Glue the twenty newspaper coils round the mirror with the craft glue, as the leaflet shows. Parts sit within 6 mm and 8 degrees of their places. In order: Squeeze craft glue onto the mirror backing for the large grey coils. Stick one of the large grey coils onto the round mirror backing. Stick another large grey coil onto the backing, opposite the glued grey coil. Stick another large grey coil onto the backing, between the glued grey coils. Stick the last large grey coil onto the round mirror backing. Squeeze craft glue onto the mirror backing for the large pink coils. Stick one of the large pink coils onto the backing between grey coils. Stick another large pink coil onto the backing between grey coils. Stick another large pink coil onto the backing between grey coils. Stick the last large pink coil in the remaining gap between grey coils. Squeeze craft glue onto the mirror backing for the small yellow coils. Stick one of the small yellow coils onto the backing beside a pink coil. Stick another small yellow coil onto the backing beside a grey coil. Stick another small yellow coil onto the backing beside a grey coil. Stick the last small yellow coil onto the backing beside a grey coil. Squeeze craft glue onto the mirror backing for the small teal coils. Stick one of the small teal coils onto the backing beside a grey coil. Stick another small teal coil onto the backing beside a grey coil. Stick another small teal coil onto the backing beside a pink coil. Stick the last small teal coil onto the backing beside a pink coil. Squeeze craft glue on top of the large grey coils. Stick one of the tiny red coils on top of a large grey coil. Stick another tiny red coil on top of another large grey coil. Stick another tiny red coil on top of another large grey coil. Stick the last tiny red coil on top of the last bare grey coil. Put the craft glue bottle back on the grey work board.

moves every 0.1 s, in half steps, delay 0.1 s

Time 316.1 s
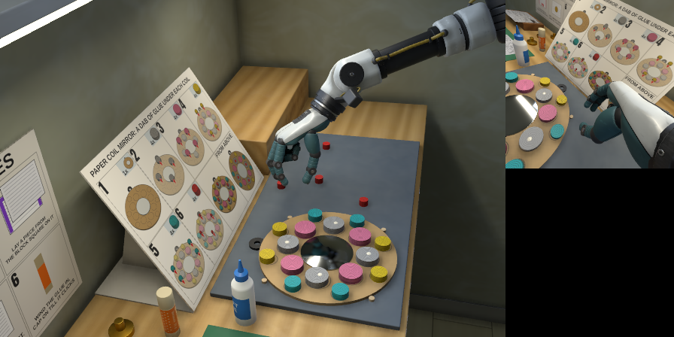C532 R515649480495597476401491485029t515525624i524569625m506570625r490540566l479539559e612568481

R542522574534476496500
R539530562527480495500
R536532552520484497500t500498500
R531538537511490498500
R523538524
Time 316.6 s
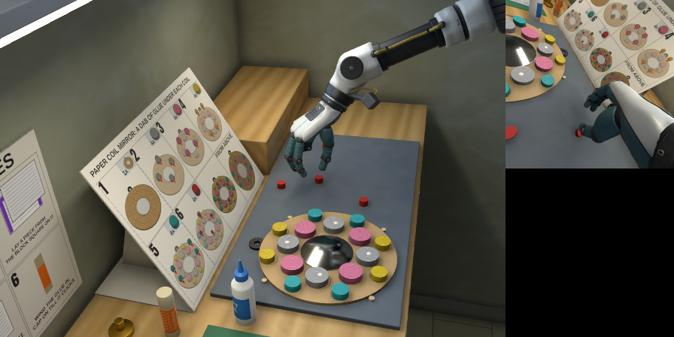C532 R525656497500600499405499467032t515523624i524570626m506571625r490540566l478539560e612570480

R514536508
R506528500
R501514496
hold
hold
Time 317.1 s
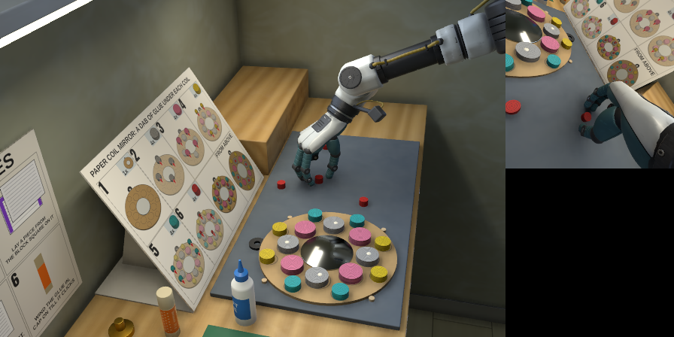C532 R527663499500600499406500467032t515523624i524570626m506571625r490540566l478539560e611576477

Rt500505500i500494500m500495500
R501496498
Rt500505500i500494500m500495500
Rt500504500i500494500m500495500
Rt500504500i500494500m500495500
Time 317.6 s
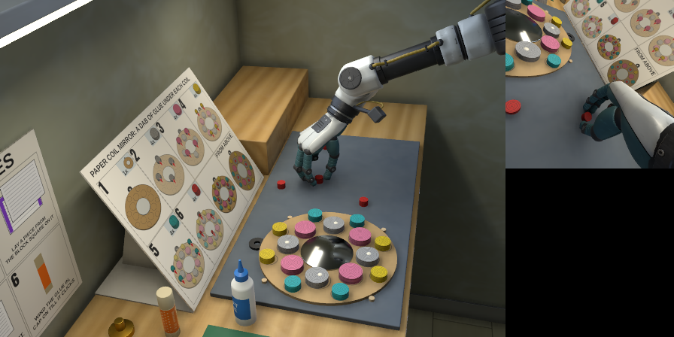C532 R527663499500600500406500467021t515528624i524564626m506565625r490540566l478539560e611576477

Rt500504500i500494500m500495500
Rt500504500i500493500m500494500
Rt500505500i500493500m500494500
Rt500502499i500498499m500499499
Rt500507498i499497498m500498498r500500499l501500499
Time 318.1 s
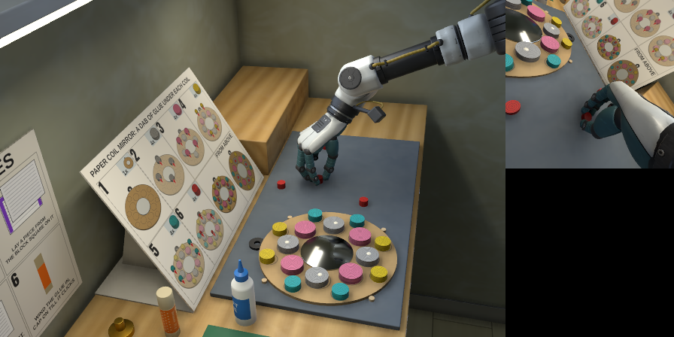C532 R527663499500600500406500467011t515531625i524556627m506559626r490540566l478539560e611576477

Rt501512496i499496497m500496497r500500497l501500497
Rt501513496i499495498m500494497
Rr500500497l501500497
Ri498494498r500500497l501500497
Rr500500497
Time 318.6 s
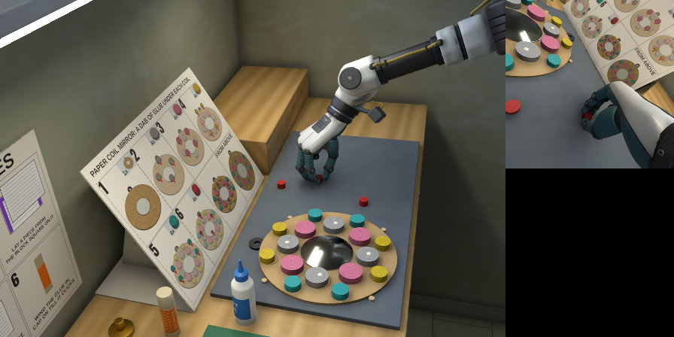C532 R527663499500600500406500467010t515533624i524556625m507559625r490540562l479539556e611576477

Rr500500497l500500498
Rr500500497l500500498
hold
hold
R501494496t502511497r500501498l500501499
hold
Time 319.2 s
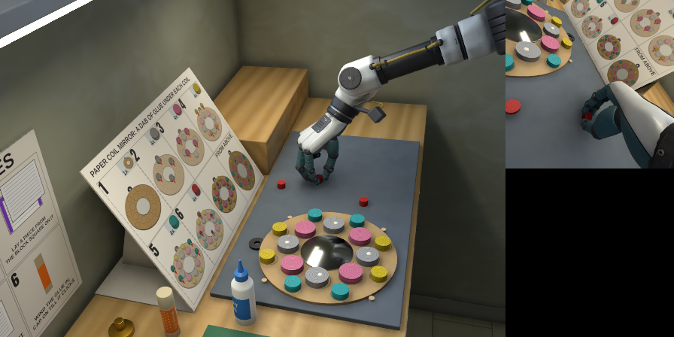C532 R527663499500600500406500467010t515533624i524556625m507559625r490540558l479539553e611576477

hold
Rr499501499l500501499
hold
R501490498
R501480498r500502499l500501499
R498468493
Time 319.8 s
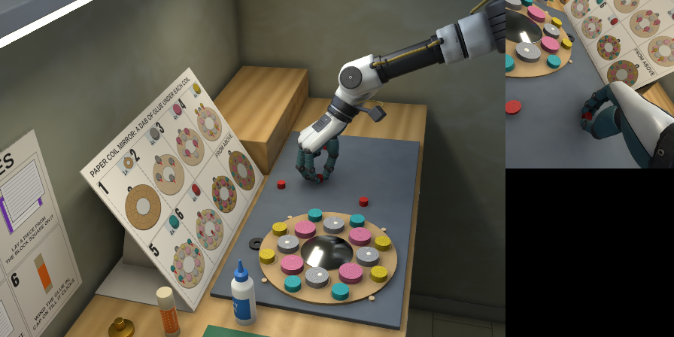C532 R527662499500600500406500467010t516533624i524556625m507559625r490542556l478541551e612574478

R498460482
R495460462
R495468440
R494476427
R495482423
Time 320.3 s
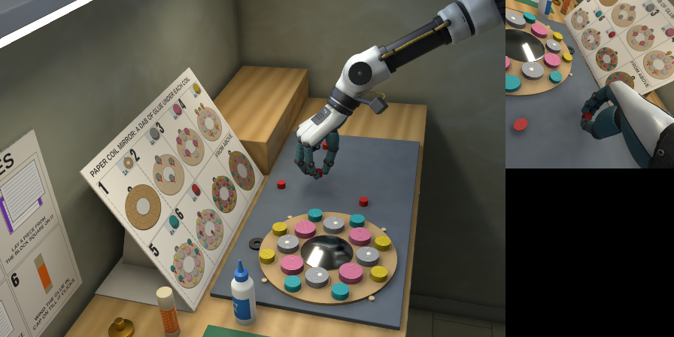C532 R526655490500600500406500467010t516533624i524556625m507559625r490543556l478542550e613563483

R494486421
R492488415
R492490409
R491492400
R491494394
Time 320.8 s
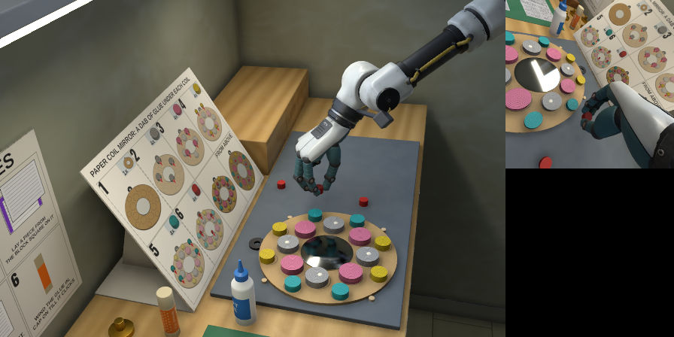C532 R524653472500600500406500466010t516533624i524556625m507559625r490543556l478542550e616564482

R490496387
R488496384
R486498385
R486498390
R487500394
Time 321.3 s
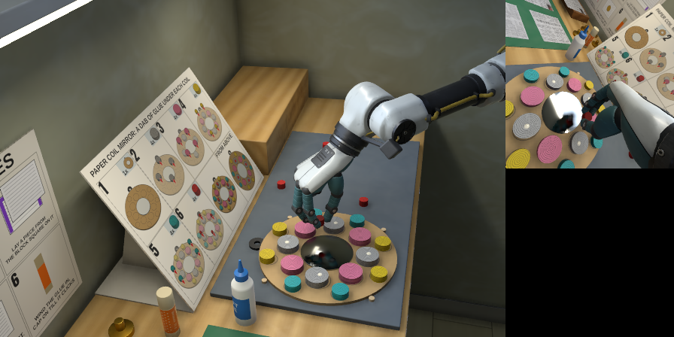C532 R521653442500600500406500467010t516533624i524556625m507559625r490543556l478542550e622595463

R488502403
R490504415
R491506428
R494508442
R494512459
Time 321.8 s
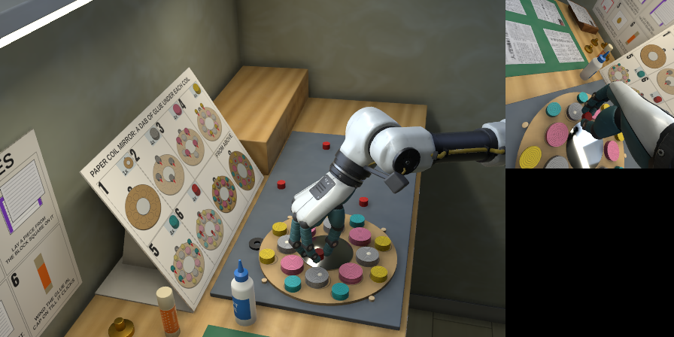C532 R519654424500600500406500467010t516533624i524556625m507559625r490543556l478542550e621611443

R498518478
R499516491
hold
hold
R501498498t500512497i499495499
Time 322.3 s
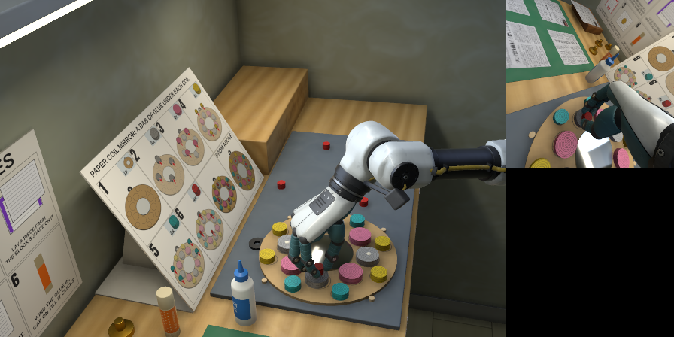C532 R519657421500600500406500467010t516533624i524556625m507559625r490543556l478542550e620615434

hold
hold
hold
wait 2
R498500499
hold
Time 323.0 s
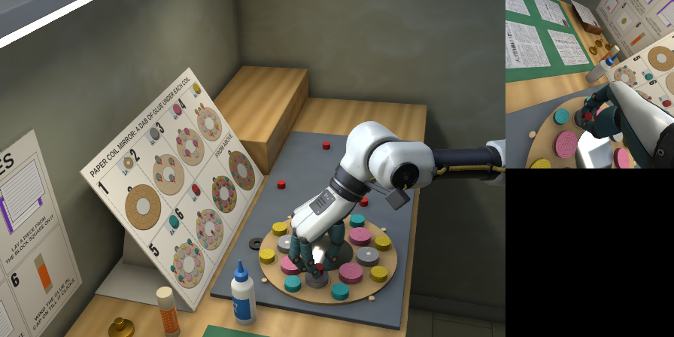C532 R519657421500600500406500467010t515533624i524556626m507559625r490543556l478542550e620615434

R499498497
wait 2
R501500498
R501502496
R501504496
R499504497
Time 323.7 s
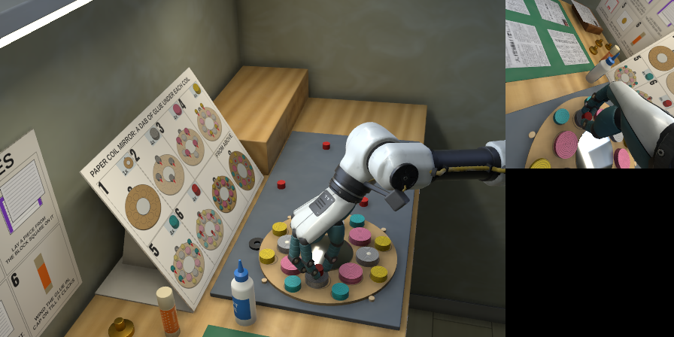C532 R518658420500600500406500467010t515533624i524556626m507559625r490543556l478542550e620615434

R499504497
hold
hold
hold
R499500497
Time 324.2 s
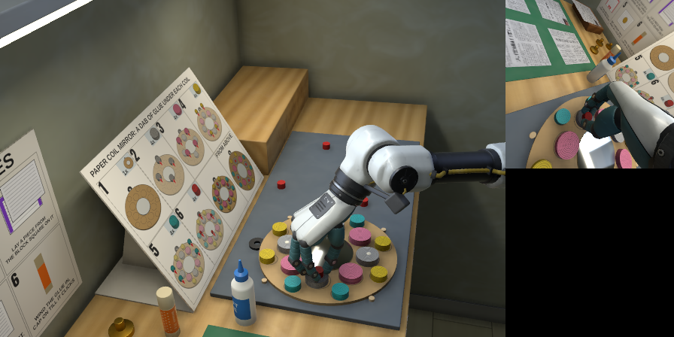C532 R518659420500600500406500467010t515533624i524555626m507559625r490543556l478542550e620615433

hold
Rt502512496i499495498m499494498
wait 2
Rt501506498i499498499m500497499
Rt500500501i500500501m501500500
Rt500498500i500502500m501502500
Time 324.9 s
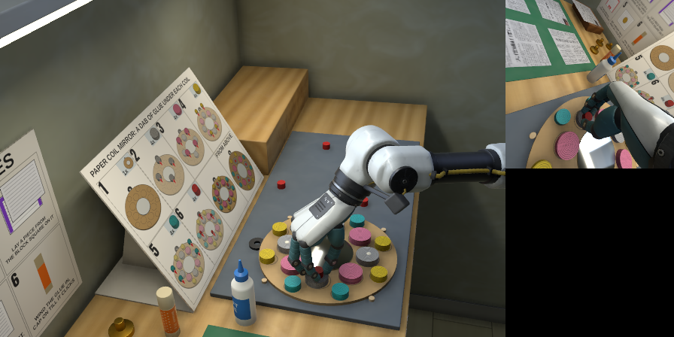C532 R518659420500600500406500467010t515533624i524556626m506559625r490543556l478542550e620616433

Rt500496500i500504500m500504500
Rt500493499i500514500m500508499r500499502l500499501
Ri501514499m500508500r500497503l501498505
Rt500498500i500513499m500503500r500498506l500499504
Ri500506499r500499504l501498504
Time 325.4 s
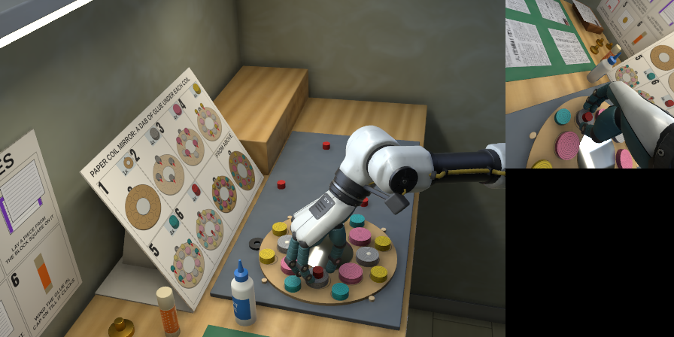C532 R518659420500600500406500467029t515525624i524570625m506568625r490540559l478540554e620616433

R501492498i500499500l501499504
R501480498i500496501r500500502l501499504
R499472508500504500500r500500502
R496472528500508500500r500500502
R491478552500514500500r500500502l500500501
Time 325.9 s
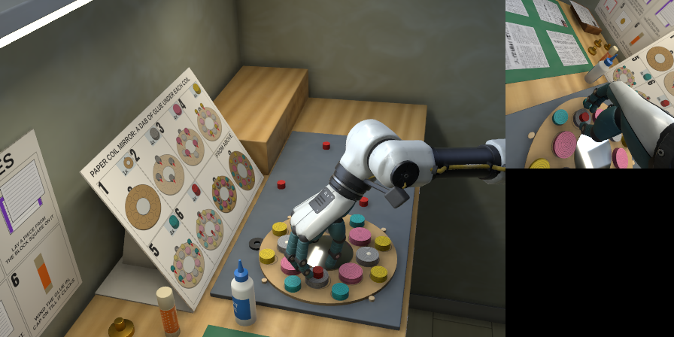C532 R518656421500600500405500468026t515526624i524568626m506567625r490540563l479539559e620615434

R486484576500524500500r500500502
R482488592500532500500t500497500i500503500m500504500r500500502
R481490600502536501500
R482492602502538501500m500503500
R482494604502540501500
